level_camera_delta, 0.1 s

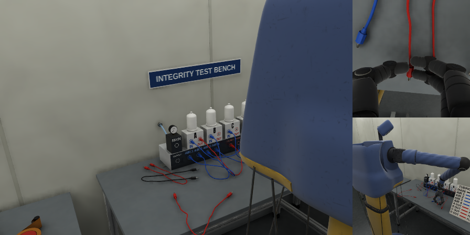R 521 761 1358, 7 99 -12, 86 0 51, 3, tips 0 -16 159, 15 7 160, -15 13 161. Base. Camera 799, -2 32 95, 100 6 0

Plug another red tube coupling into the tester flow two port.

R488478516498538499497t500520487i500485491m500482490 B500500500
